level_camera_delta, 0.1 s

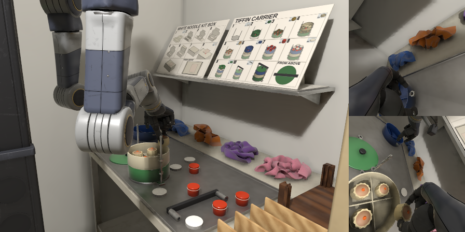R -38 288 864, 25 97 -5, 21 0 98, 19, tips 15 23 124, 15 70 125, 7 45 63, -10 43 56, -22 41 51. L -108 336 1220, -2 100 7, -61 4 -79, 29, tips 15 -16 124, 15 -78 126, 7 -43 74, -10 -41 66, -21 -39 60. Base. Camera 1240, 0 23 97, 100 0 0

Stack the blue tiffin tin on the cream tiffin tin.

R488516505500499500485t501515497i502485496m500500500r500500500l501499501 L483509542498483499501t500501500i500500500m500500500l499500500 B500500500
